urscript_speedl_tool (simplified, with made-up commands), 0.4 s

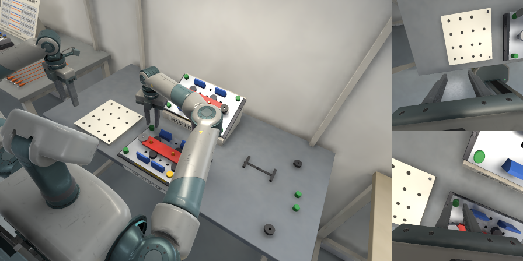R -135 796 825, 0 100 0, 96 0 -29, 33. L -486 682 817, 0 100 0, 86 0 -52, 66. Base. Camera 867, 7 71 71, 100 -9 0

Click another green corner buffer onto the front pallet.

right: speedl(in_tool([-0.031, 0.214, -0.037, 0.00, 0.01, 0.23]), a=5)
right: rq_move(178)
left: speedl(in_tool([0.000, 0.001, 0.000, 0.00, 0.00, 0.00]), a=5)
left: rq_move(124)
set_base([0.000, 0.000, 0.000])
